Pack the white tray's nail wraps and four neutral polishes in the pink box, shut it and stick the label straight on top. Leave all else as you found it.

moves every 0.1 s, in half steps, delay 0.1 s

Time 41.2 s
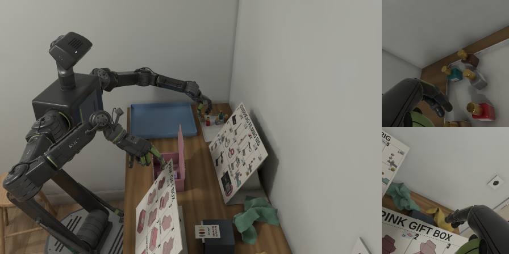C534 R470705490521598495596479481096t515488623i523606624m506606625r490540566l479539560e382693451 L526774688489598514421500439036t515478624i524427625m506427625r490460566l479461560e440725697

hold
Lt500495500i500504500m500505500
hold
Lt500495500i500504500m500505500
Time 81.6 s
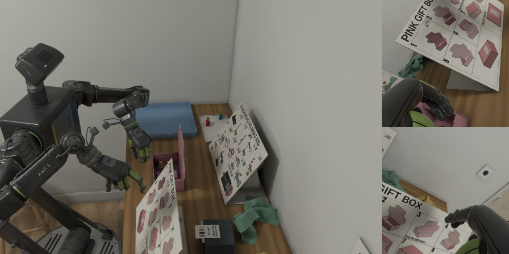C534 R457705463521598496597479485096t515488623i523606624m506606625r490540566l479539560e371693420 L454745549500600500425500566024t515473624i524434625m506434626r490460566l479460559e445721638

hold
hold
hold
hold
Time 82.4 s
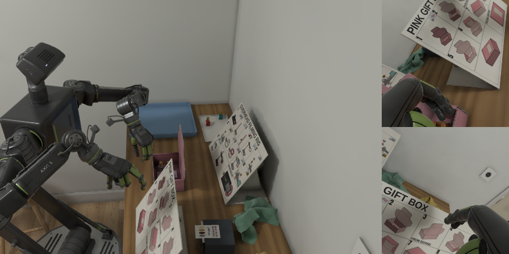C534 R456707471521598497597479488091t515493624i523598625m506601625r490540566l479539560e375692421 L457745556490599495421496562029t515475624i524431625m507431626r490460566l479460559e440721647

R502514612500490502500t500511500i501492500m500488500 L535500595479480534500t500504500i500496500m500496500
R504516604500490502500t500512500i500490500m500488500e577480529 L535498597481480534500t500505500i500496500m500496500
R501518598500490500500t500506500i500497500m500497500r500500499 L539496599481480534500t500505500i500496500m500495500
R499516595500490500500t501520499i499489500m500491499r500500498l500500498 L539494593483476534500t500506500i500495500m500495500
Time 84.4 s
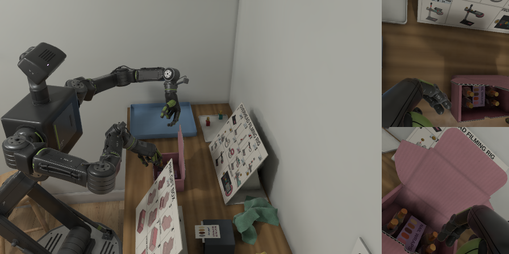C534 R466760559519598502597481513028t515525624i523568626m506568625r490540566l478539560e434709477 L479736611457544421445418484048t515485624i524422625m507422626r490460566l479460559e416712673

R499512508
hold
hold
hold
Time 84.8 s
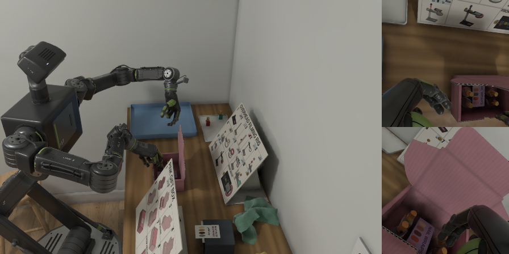C534 R466762560519598502597481514028t515525624i523568626m506568625r490540566l478539560e434710478 L479736611457544421445418483048t515485624i524422625m507422626r490460566l479460559e416712673

hold
R498496498 L498496496
R498496496 L497496494
hold
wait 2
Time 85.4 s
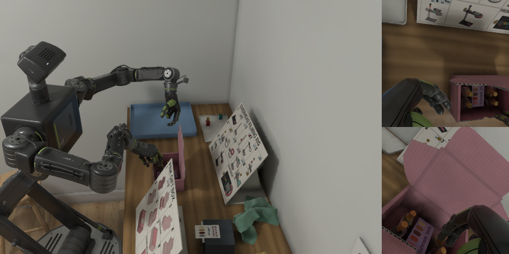C534 R466762560519598502597481513028t515525624i523568626m506568625r490540566l478539560e434710478 L479736610457544421445418483048t515485624i524422625m507422626r490460566l479460559e416712673

R500518500
R502536500
R500542500
R498540500500502500500
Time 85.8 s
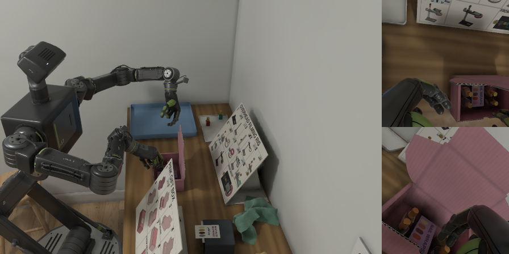C534 R467767560519598502597481513028t515525624i523568626m506568625r490540566l478539560e434714479 L479736610457544421445418483048t515485624i524422625m507422626r490460566l479460559e416712673

R498534498
R498528498t500505500i500494500m500495500
R498514498e500504504
Rt500505500i500494500m500495500
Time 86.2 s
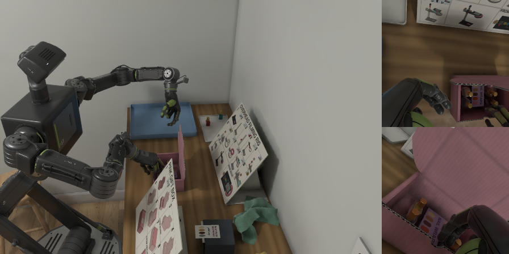C534 R467775560519598502597481513023t515527624i524565626m506566625r490540566l478539560e433718480 L479736610457544421445418483048t515485624i524422625m507422626r490460566l479460559e416712673

Ri500497499m500499499
R498498498t501511497i499494498m500495498r500500498l501500498
Rt500504499i500497499m500497499r499500500l501500499
Rt501510497i499494499m500494499r500501498l500500498
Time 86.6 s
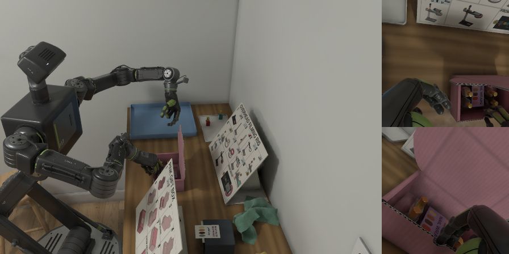C534 R467775560519598502597481513009t516536623i523559624m506561624r490540565l479539559e433718480 L479736610457544421445418483048t515485624i524422625m507422626r490460566l479460559e416712673

Rt499499501i501498501m500498501r500500501l500500501
Rt499499502i501498501m500498501
Rt499493502i501498501m500497501
Ri500495500m500496501
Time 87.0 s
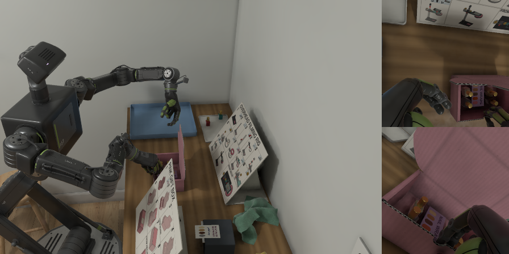C534 R467775560519598502597481513006t515536624i524556625m506558625r490540566l479539559e433718480 L479736610457544421445418483048t515485624i524422625m507422626r490460566l479460559e416712673

Ri500495500m500496500
Ri500499500m500495500
Rt501511497i498496498m500497498r500500499l500500499
Rt502521493i497491495m500493495r500500497l500500497
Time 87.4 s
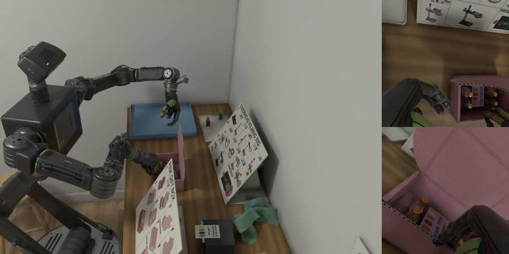C534 R467775560519598502597481513006t515532624i524553626m506553626r490540566l479539560e433718480 L479736610457544421445418483048t515485624i524422625m507422626r490460566l479460559e416712673

Rt503528488i497487494m499490493l501500497
R498498500t503524490r500500497
R496498504500502498500r500500497l501501498
R495496509500506498500l501501498
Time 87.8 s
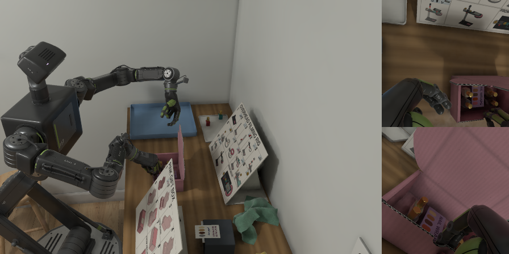C534 R467775560519598502597481512000t515539623i525551625m505551624r490540562l479539557e433718480 L479736610457544421445418483048t515485624i524422625m507422626r490460566l479460559e416712673

R493496515500508500500i495488494r500500497l500500498
R492498519500510500500l500500498 L498498498500496502500
R490498521500512500500i496487494r500501497l500500498 L510500497500480520500
R488498523500514500500 L522500496502464540500
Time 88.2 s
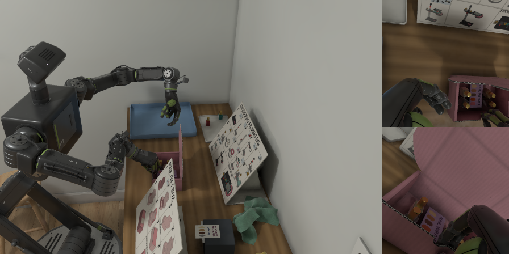C534 R465775564519598500598481506000t515539623i522551625m505552624r490540559l479540554e434720487 L480736610459543420448416482048t515485624i524422625m507422626r490460566l479460559e417712672

R488498525500514500500r500501498l500501498 L526500496501458550500
R490498525500514500500e498520544 L526500494501456550500
R488498523500514498500e496526543 L525500492501456550500
R486498521500514498500r499501499l500501499e494526541 L523498492501458550500
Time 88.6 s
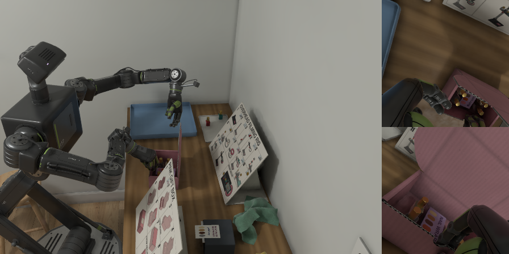C534 R463775570519598498598481495000t515539623i523551625m505552624r490541557l478541552e434724496 L487736609473530409490405471048t515485624i524422625m507422626r490460566l479460559e425713666

R488498521500512500500e492526539 L521498492501458550500
R490498519500510500500e491524533 L521496492503456550500
R491498515500508500500r500502499e490520527 L521498492503456550500
R493498509e492516519 L519496492500458546500
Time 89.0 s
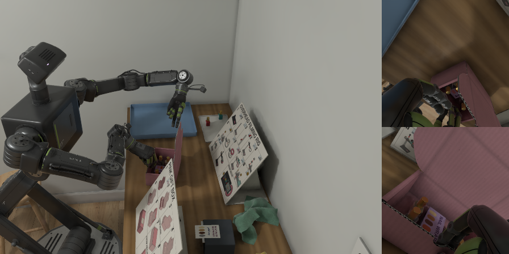C534 R461775574519598497597481486000t515539623i523551625m505552624r490542556l478542551e432729502 L493736608494524403536410475048t515485624i524422625m507422626r490460566l479460559e431713661

R496498502500502500500 L511496493501474528500
R496498500 L502498496
hold
hold
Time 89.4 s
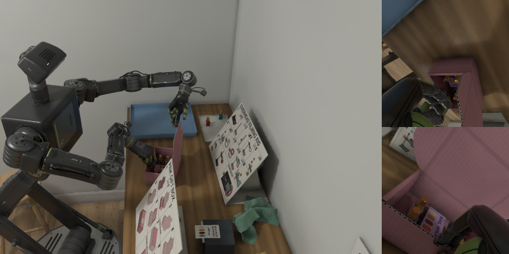C534 R461775575519598496597481485000t515539623i523551625m505552624r490543556l478542551e431730503 L496736607505525403555418482048t515485624i524422625m507422626r490460566l479460559e432713660

L494502482
L493506465500498500500
L494506456
L496504458
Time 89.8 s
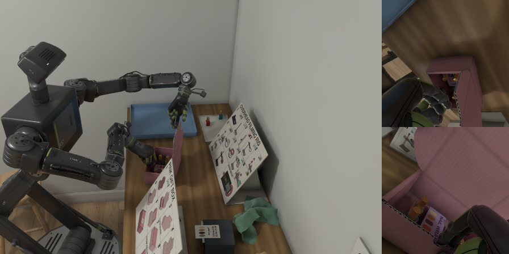C534 R461775575519598496597481485000t515539623i523551625m505552624r490543556l478542551e431730503 L495737602506525403555418483048t515485624i524422625m507422626r490460566l479460559e432715659

R498504498e496510502 L497500462
R500510498e492518501 L497496466
R500510496e494514501 L495496468
L493500472500500496500
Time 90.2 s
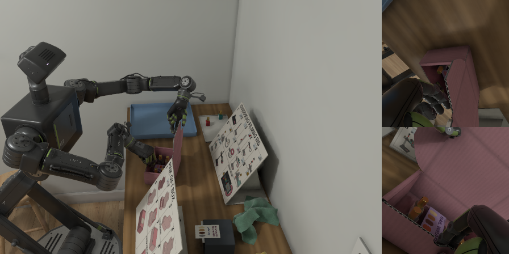C534 R461775575519598497597481485000t515539623i523551625m505552624r490543556l478542551e430732503 L495737594506525403555418483048t515485624i524422625m507422626r490460566l479460559e434716657

L491500485495504486500
L488496499492510475500
L484496503491512469500
L484496501489510467500
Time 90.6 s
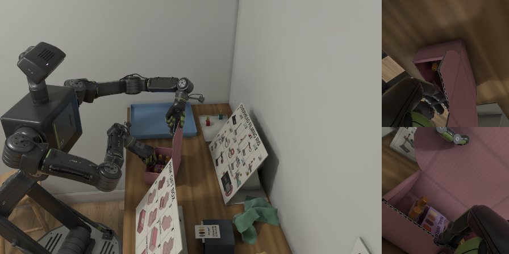C534 R461775575519598497597481485000t515539623i523551625m505552624r490543556l478542551e430732503 L493737592505520402543411484048t515485624i524422625m507422626r490460566l479460559e430717661

L484498501491510467500
Rt503522490i496486493m500491496 L484498501493508468500
L486498499499504468500
L488500499505500467500
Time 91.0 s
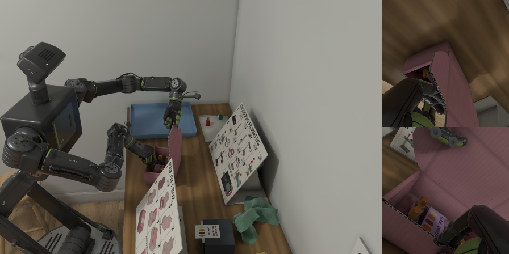C534 R461775576519598497597481485000t514539623i519551625m506552624r490543556l478542551e430732503 L489737592502513401518403487048t516485625i524421625m507422626r490460566l479460559e423718667

L490498499507498465500
L488498501507496465500
L488500501507494465500t497500500
L490500501507492465500i502501500
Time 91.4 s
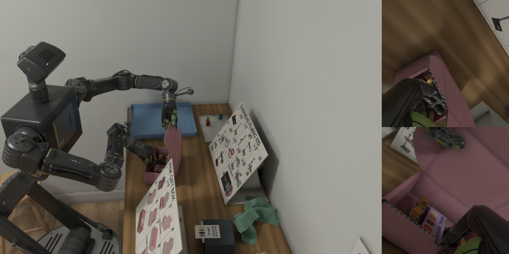C534 R461775576519598497597481485000t514539623i517551624m506552624r490543556l478542551e430732503 L487737593508517402494402483048t518485625i522421625m507422626r490460566l479460559e415716673

L492502501507490463500t495500500
L492504503505490463500t494500500i503501500
Rt503521491i502485493 L492504503501490464500t494499499
L492506503501490464500t493499499i504500500
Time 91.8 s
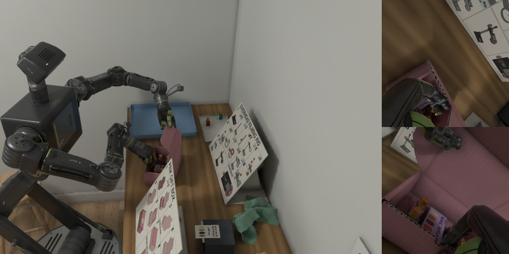C534 R461775576519598497597481485000t514539623i518551624m506552624r490543556l478542551e430732503 L486739593519517403470407478048t518485625i522422625m507422626r490460566l479460559e406713678

L492508505503490464500
R498508500500500500500t500522490i495489495m499491495 L492510505503492466500t492500499
L494512505509496467500t492500499i503497500
L494514503517500470500t492500499i503496500
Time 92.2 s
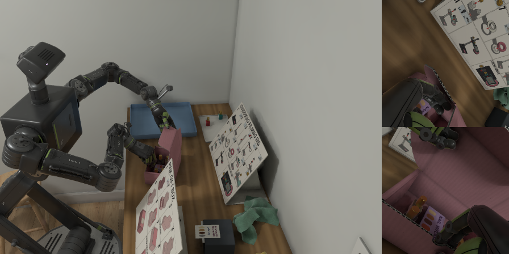C534 R461775575519598496597480484000t516539623i526551625m506551624r490543556l478542551e430732503 L484741594528513405449418474046t517485624i523426625m507422626r490460566l479460559e399709681

R498508498 L494516503522502476500t492500499i503494500
L494520505525500484500i503492501
Rt500521491i494487494 L500524504528498497500t492500500i502490501
L508526501527496510500i502490501
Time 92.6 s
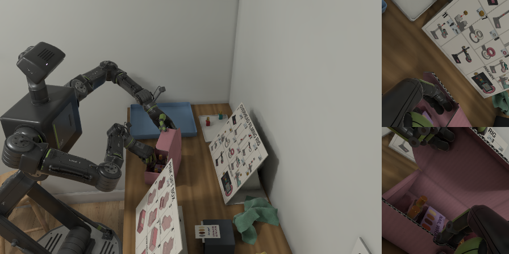C534 R461775575519598496597480484000t516540623i526551625m505552624r490543556l478542551e430732503 L483744595530524408438432461047t515486624i525426625m507422626r490460566l479460559e399709681

L514528499518494516500t493497500i501490501
L516528495508490519500t495496500e531520485
Ri497485493 L514530495504484522500i500493500
L510528497504482520500t497495500
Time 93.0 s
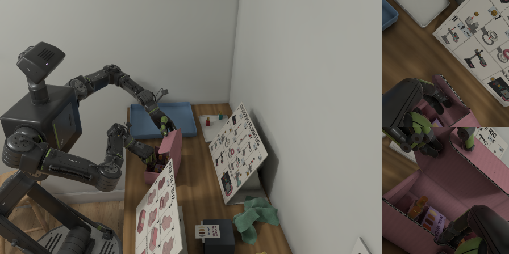C534 R461775575519598497597480485000t515540622i522552625m505552624r490543556l478542551e430732503 L486750595532537413449429451052t512488624i525420626m507422626r490460566l479460559e405714678

L506518497503488512500t500495500i499498500m500502500
Lt503491499i499506500m500505499r500500499l500500499
L500504498t504491499r500500498
Lm500502499r500500497l500500498
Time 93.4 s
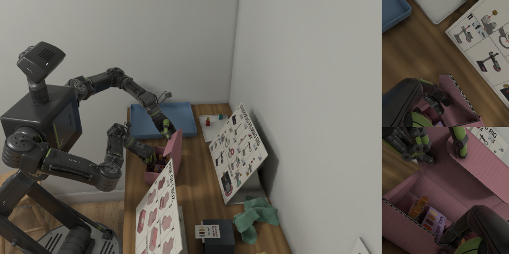C534 R461776576519598497597480485000t515540622i520552625m505552624r490543556l478542551e430732503 L487753595536540416457427447049t513486624i524420626m507425625r490460565l479460559e407716677

Rt501520491i500484492 Lt502499500i499500500m500496500r500500501l500501501
Li500499500
Ll500500502
L500500498500500502500
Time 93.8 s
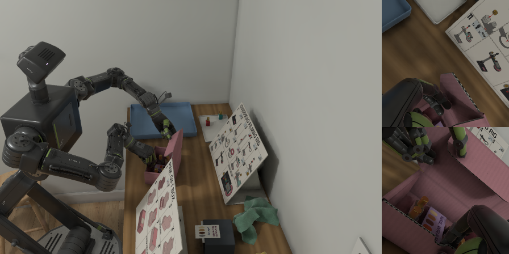C534 R461776576519598497597480485000t514540622i518552624m505552624r490543556l478542551e430732503 L487753595535540416457427447050t516487624i523422625m507423625r490460565l479461559e407716677

Rt502523490i501482491m500488493 L498498496t500496500
Rt503530484i500478488m500485490 L496490498497508490500
Rt503531483m499484490 L492478501492516477500t499495500
Ri495481490 L488470505492516475500
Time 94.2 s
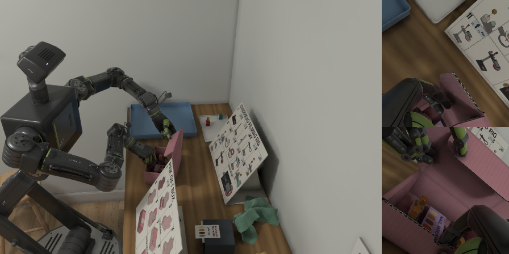C534 R461776575519598497597480485000t515540622i523551625m506552624r490543556l478542551e430732503 L487752595534537413451428450049t516486625i524422625m507422625r490460566l479461560e404713679

L487464507492514479500
L491456511495510486500
L500450518
R498500496 L510444525
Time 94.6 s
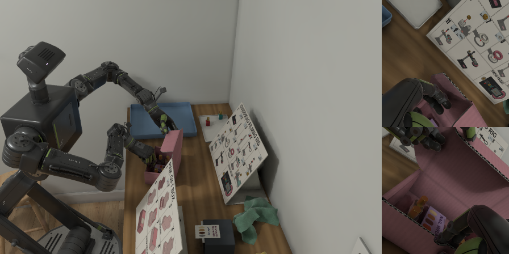C534 R461776575519598497597480485000t515540622i524551625m505552624r490543556l478542551e430732503 L485743598530528409438433459047t515484625i524422625m507422625r490460566l479461560e398707682

R498496496t501525488i495485493m500487493 L517444531
R500494496t500510496i498494497m500495497 L506460544504502496500t500501500
R498492498t500499500i499501500m499501500 L493478557509504489500t500503500i500498500m500498500
R496472498t499498500i497504500m497503500 L489490551520510480500
